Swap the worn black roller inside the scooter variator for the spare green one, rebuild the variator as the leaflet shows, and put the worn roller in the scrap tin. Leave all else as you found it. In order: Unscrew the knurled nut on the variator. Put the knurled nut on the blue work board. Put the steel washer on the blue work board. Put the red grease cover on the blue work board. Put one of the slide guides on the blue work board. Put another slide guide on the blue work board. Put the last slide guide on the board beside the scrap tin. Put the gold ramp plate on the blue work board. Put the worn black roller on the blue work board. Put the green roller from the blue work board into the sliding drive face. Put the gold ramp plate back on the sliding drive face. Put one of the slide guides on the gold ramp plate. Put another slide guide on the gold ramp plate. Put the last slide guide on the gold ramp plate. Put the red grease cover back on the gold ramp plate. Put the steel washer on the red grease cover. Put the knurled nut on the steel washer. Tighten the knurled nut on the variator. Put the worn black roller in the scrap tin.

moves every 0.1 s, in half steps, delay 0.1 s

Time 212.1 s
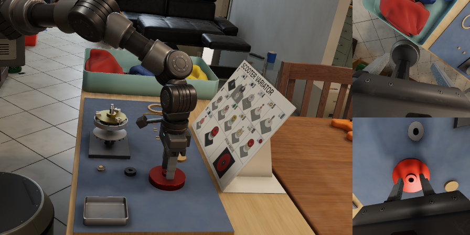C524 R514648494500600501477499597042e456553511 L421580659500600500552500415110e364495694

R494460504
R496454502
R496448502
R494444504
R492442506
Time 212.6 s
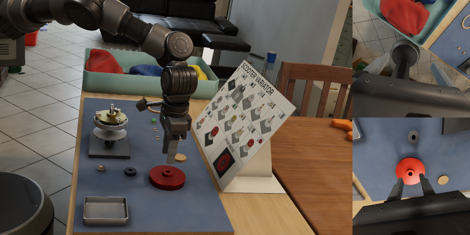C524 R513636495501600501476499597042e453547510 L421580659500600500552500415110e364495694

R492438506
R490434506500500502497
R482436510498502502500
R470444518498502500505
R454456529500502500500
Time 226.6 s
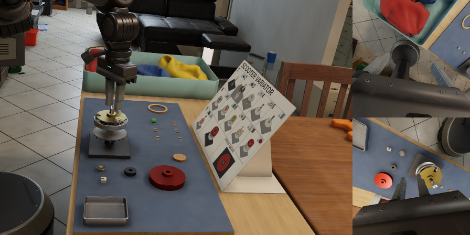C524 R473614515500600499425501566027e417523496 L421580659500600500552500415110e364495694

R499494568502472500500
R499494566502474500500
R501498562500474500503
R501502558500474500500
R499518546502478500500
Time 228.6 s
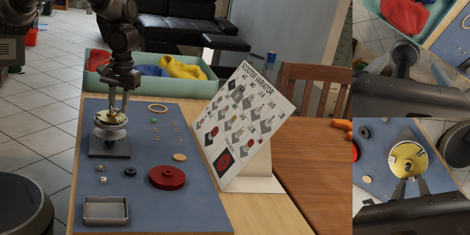C524 R473628540500600500406500533030e434528503 L421580659500600500552500415110e364495694

hold
R500498500
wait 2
R500500500
R500500500500500500503
hold
R500500500500500500497
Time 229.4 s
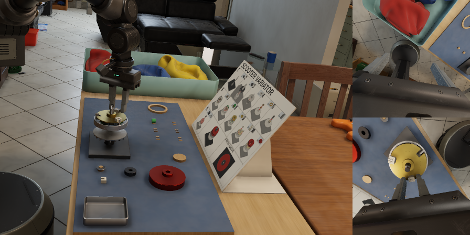C524 R473628540500600500406500533027e434528502 L421580659500600500552500415110e364495694

R500502500500504500497
R500504502500506500500
R498504502500504500497
hold
R500500500500500500497
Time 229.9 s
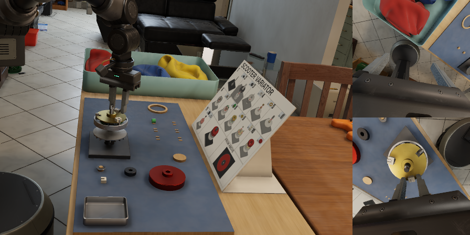C524 R473628540500600500407500536025e434529502 L421580659500600500552500415110e364495694

R500500500500500500497
R500500500500500500497
R500500500500500500497
R500500500500500500497
R498498500500500500497
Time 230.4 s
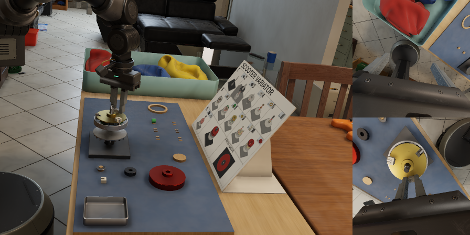C524 R473629540500600500407500536017e434529502 L421580659500600500552500415110e364495694

R500498500500500500497
R500500500
hold
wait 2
R500498500
R498496500
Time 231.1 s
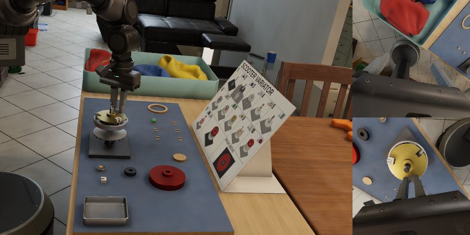C524 R473629540500600500407500536015e434529502 L421580659500600500552500415110e364495694

R498492500
R500490502
R500488502
R500490500
R498490500
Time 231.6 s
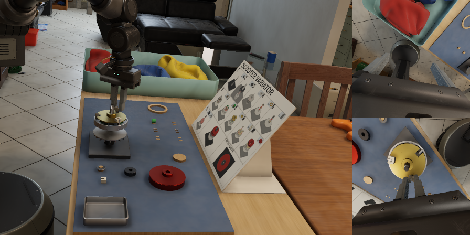C524 R473627541500600500407500536015e433528503 L421580659500600500552500415110e364495694

R498490500
R500492500
hold
hold
hold
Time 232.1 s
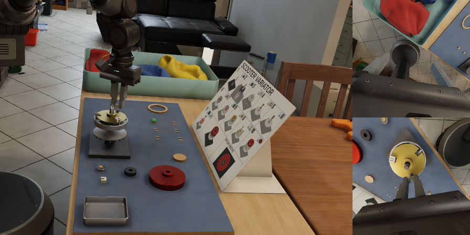C524 R473625540500600500407500536015e432526503 L421580659500600500552500415110e364495694

R500486500
R500472498
R500464498
R502460494
R506466478
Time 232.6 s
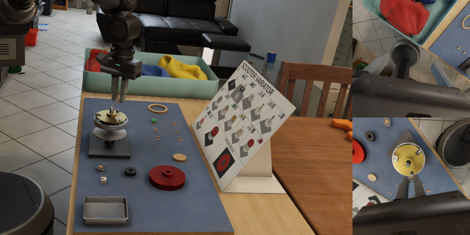C524 R473619540500600500407500536015e430524503 L421580659500600500552500415110e364495694

R508476462
R509490448e476494488
R513498440
R515502436
R515504434
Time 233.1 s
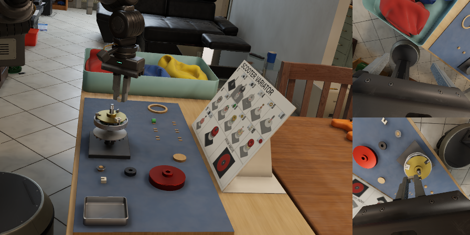C524 R475615528500600500407500536015e424521501 L421580659500600500552500415110e364495694

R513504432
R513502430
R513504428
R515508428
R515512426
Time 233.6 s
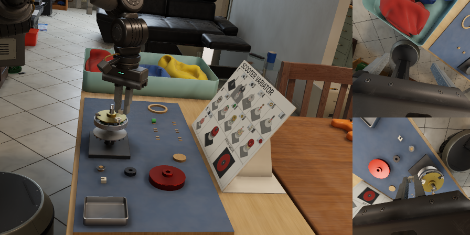C524 R479616508500600501407500536015e421523498 L421580659500600500552500415110e364495694

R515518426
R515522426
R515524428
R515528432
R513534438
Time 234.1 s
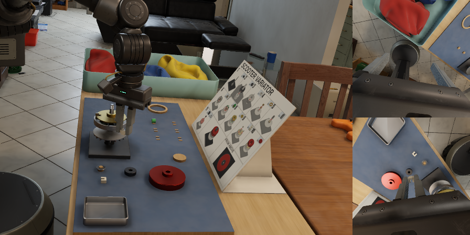C524 R483621488500600501407499536016e424528496 L421580659500600500552500415110e364495694

R509544454
R508554468
R504560482
R502560494
R502558498
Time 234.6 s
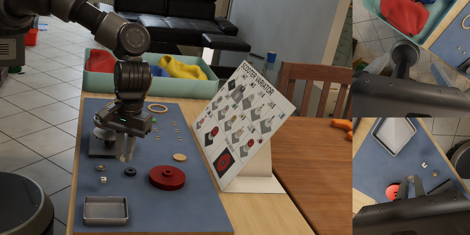C524 R485635479500600500407499536015e429538493 L421580659500600500552500415110e364495694

R502552500
R498550500
R498546500
R500538500
R500530500
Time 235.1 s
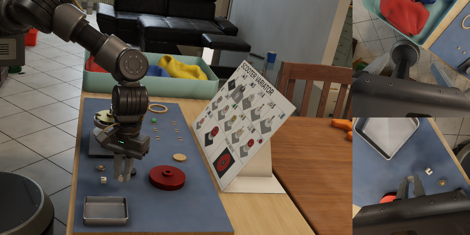C524 R485649479500600500407500536015e431547491 L421580659500600500552500415110e364495694

R498518500
hold
hold
hold
R500498502
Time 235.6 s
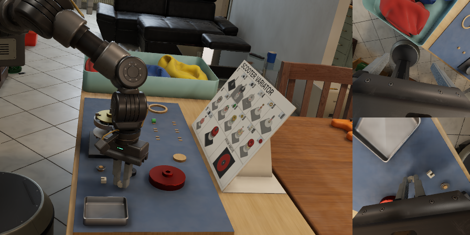C524 R485652478500600500407500536015e432550490 L421580659500600500552500415110e364495694

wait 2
R500500500
R500502500
hold
R500502500
R498502500
R498502500
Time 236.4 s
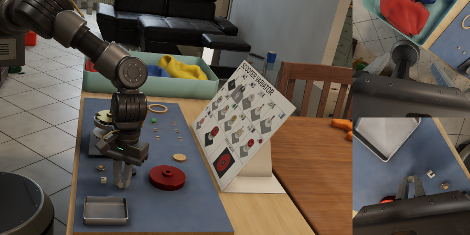C524 R485653478500600500407500536015e432550490 L421580659500600500552500415110e364495694

R500502500
R500502500
R500504500
hold
R500502502
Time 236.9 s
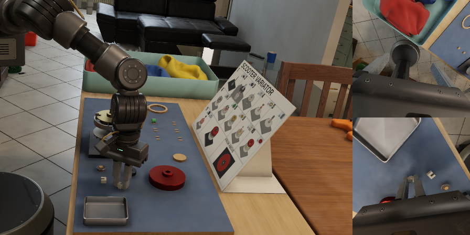C524 R485654478500600500407500536015e432551490 L421580659500600500552500415110e364495694

R500502502
R500504500
R500504500
R500500500
hold
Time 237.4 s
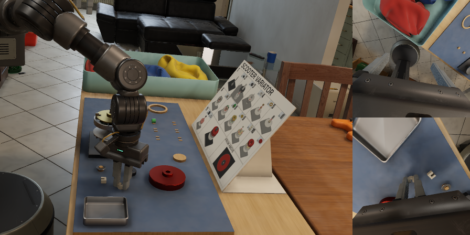C524 R485654479500600500407500536015e432551490 L421580659500600500552500415110e364495694

hold
hold
hold
hold
R500500500500500500512
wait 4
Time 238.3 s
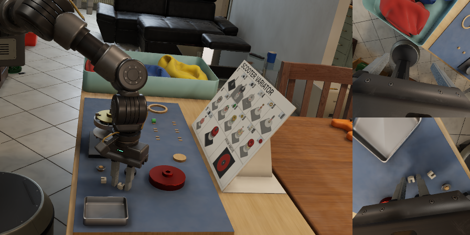C524 R485654478500600500407500536027e432551490 L421580659500600500552500415110e364495694

hold
R498486500
R500472500
R500460500
R498454502500498500500
R498448502500494500500
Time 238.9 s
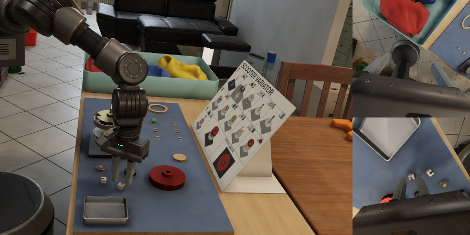C524 R485649478500600500407500536027e431548491 L421580659500600500552500415110e364495694

R500444500500490500500
R502438500502480500500
R500434500500472500500
R498430502500470500500
R496428508500470500500
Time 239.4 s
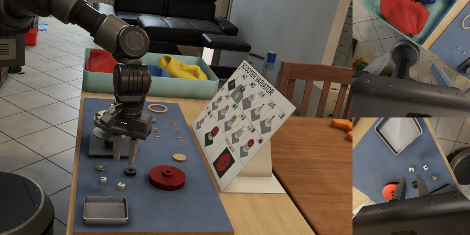C524 R485633478500600500402500522027e428537494 L421580659500600500552500415110e364495694

R490438528500470500500
R487450548500470500500
R485468564500470500500
R483486572500470500503
R483494574502468500500
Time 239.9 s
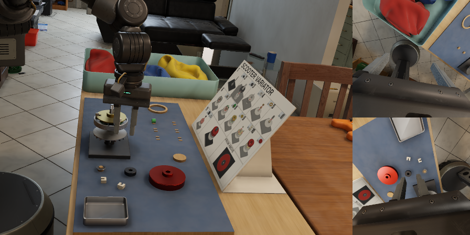C524 R483619488501600500400501494027e424525499 L421580659500600500552500415110e364495694

R485496572502470502500
R485496572500470502497
R485496572500468500500
R485496568502470500500e500482514
R485496564502470500500
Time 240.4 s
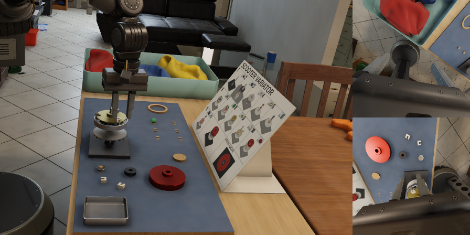C524 R479617508500600500406500465027e422520501 L421580659500600500552500415110e364495694

R487498560500470500500
R489502556500470500500
R491518540502472500500
R492532526502478500503
R496538512500488500500
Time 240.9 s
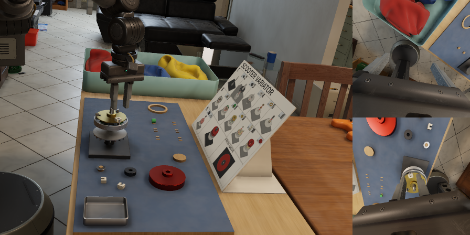C524 R475618523500600500419500441027e423517504 L421580659500600500552500415110e365495694

R498534504
R500526502500500500497
R500518502
R500512500
R500508500
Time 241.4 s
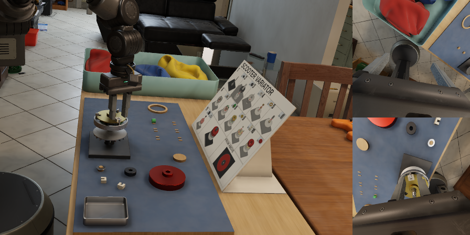C524 R475627524500600500423500436027e427522503 L421580659500600500552500415110e364495694

R500506500
hold
hold
R500500500500500500503
hold
hold
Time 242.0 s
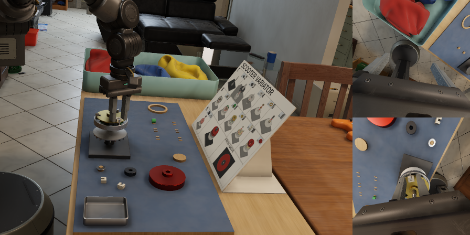C524 R475628524500600500423500437027e428523502 L421580659500600500552500415110e364495694

R500500500500500500497
hold
hold
R500500500500500500497
R500502500500502500500
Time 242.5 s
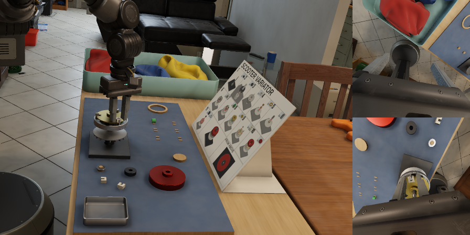C524 R475628524500600500423500437026e428523502 L421580659500600500552500415110e364495694

R500502500500502500497
hold
R498498500500500500497
hold
R500500502500500500497
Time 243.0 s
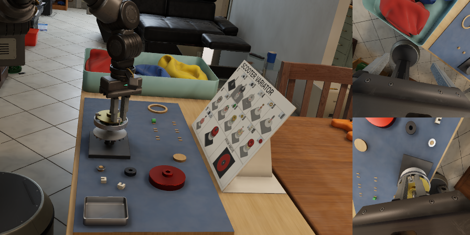C524 R475629524500600500422500437019e428523502 L421580659500600500552500415110e364495694

hold
R500500500500500500497
hold
hold
hold
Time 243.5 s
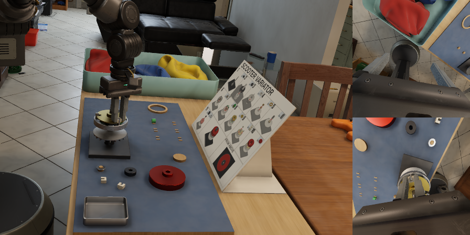C524 R475629524500600500422500437015e428523502 L421580659500600500552500415110e364495694

hold
R500498500
R500494502
R500492502
R500490500
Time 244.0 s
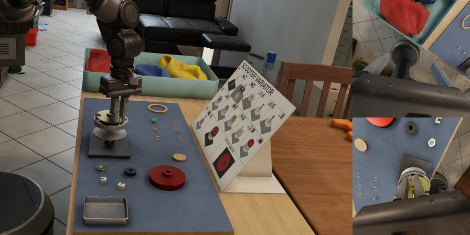C524 R475628524500600500422500437015e428523503 L421580659500600500552500415110e364495694

R500490500
R500490500
R500490500
R500490500
R500492500
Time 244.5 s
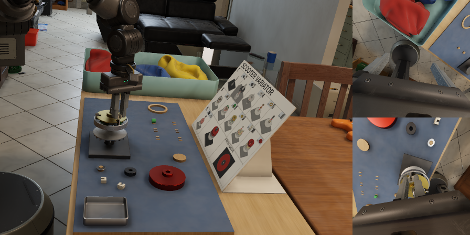C524 R475625524500600500422500437015e427521503 L421580659500600500552500415110e364495694

hold
hold
hold
R500492490
R502482478
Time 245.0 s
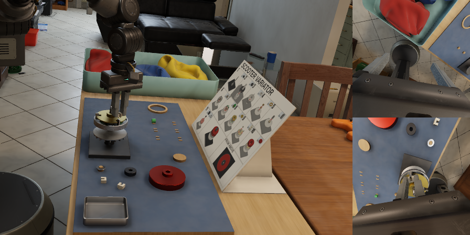C524 R475624524500600500422500437015e427521503 L421580659500600500552500415110e364495694

R500480466
R497486456
R499496446
R499502438
R497504432
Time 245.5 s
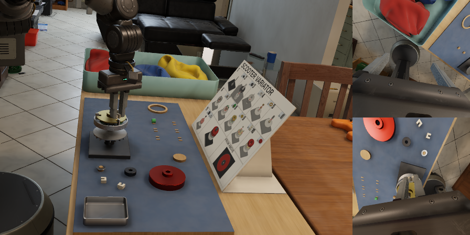C524 R475621513500600500422500437015e422519502 L421580659500600500552500415110e364495695

R495504430
R495504430
R497506428
R499506424
R497506422
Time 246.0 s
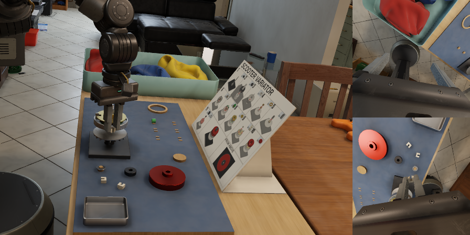C524 R474623493500600501422500437015e418521498 L421580659500600500552500415110e364495695

R497506422
R497508422
R497522430
R497540442
R500556464
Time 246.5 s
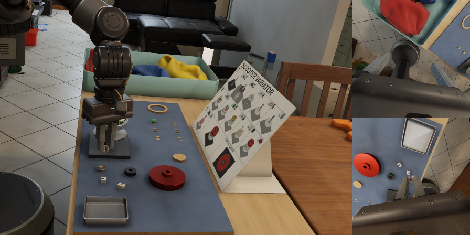C524 R473627473500600501422500437015e419526495 L421580659500600500552500415110e364495695

R502564482
R502564494
R500560498
R500554502
R498550502
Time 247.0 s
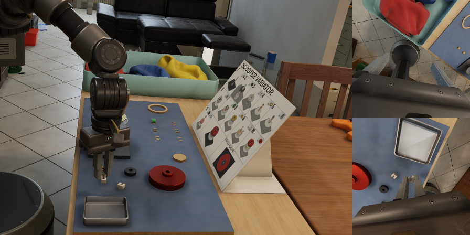C524 R473643469500600500422500437015e423537491 L421580659500600500552500415110e364495695

R498540500
R500532502
R500518502
hold
hold
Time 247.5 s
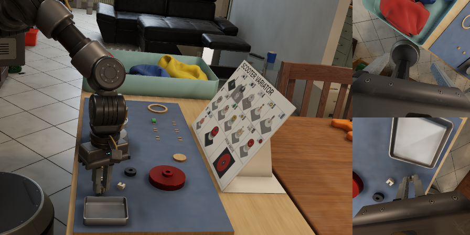C524 R473652470500600500422500437015e426543489 L421580659500600500552500415110e364495694

R498498500
hold
R500500500
R500502500
R500504500
R500504500
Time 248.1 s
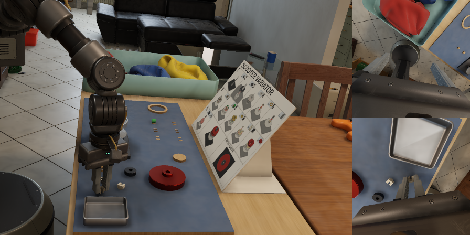C524 R473652469500600500422500437015e425543489 L421580659500600500552500415110e364495694

R500504500
hold
R500502500
R500504500
hold
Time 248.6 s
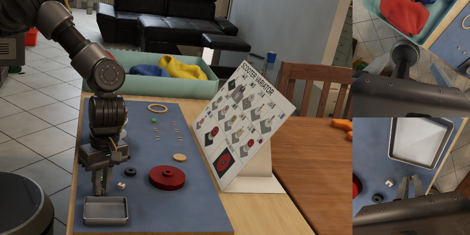C524 R473653469500600500422500437015e426544489 L421580659500600500552500415110e364495694

R500504500
hold
R500500500
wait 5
R498500502500500500512
hold
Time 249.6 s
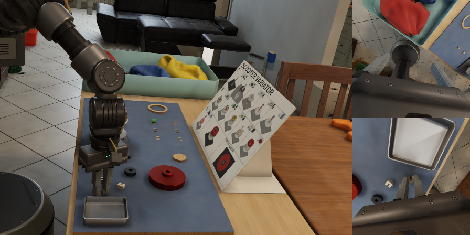C524 R473654469500600500422500437015e426545489 L421580659500600500552500415110e365495694

hold
hold
R500498500
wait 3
R500486500
R500472500
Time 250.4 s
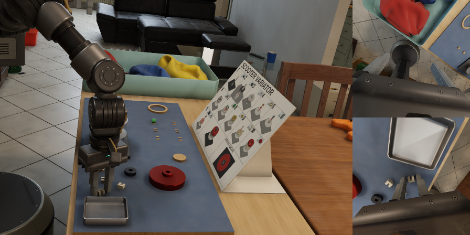C524 R473653469500600500422500437027e426545489 L421580659500600500552500415110e364495694

R500462500
R500456500
R498452498
R498446496
R498442498
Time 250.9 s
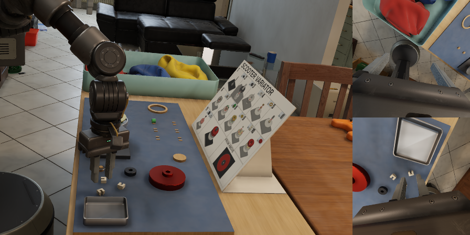C524 R473642469500600500422500437027e424538490 L421580659500600500552500415110e365495694

R500436500
R502432502
R502430504500500500503
R498432510
R496438522502500500506
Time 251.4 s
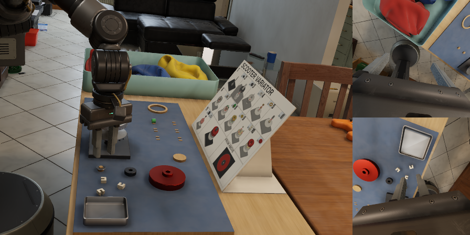C524 R474624469500600500422500437028e420527495 L421580659500600500552500415110e365495694

R497450542
R497464562
R495480574
R493492578500498500505
R493496578
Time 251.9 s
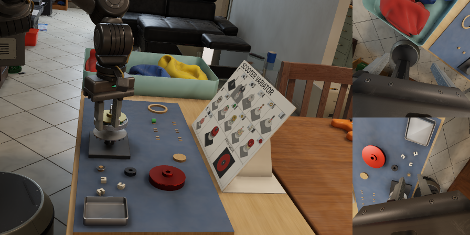C524 R473614484500600500422500437038e415518499 L421580659500600500552500415110e365495694

R493494580
R493496580
R495498578
R495498576
R495498574502500502505
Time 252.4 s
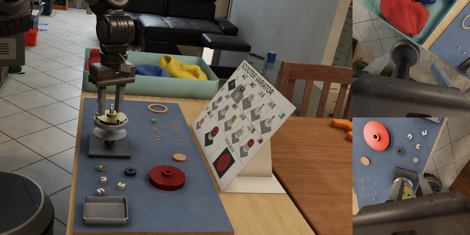C524 R471614505501600500423500437038e414515501 L421580659500600500552500415110e364495694

R493496572
R493496572
R493496568
R495500564500500500497
R497512552e520498514
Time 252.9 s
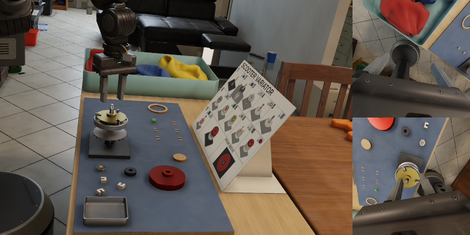C524 R470613524500600500423500437043e416513504 L421580659500600500552500415110e364495694

R497526540
R498538524
R500542510
R498538502
R498532502
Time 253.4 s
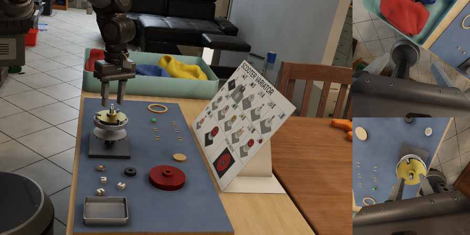C524 R469621532500600500423500437040e423516505 L421580659500600500552500415110e364495694

R500524502
R502516500
R500512498
R500510500
R500506500
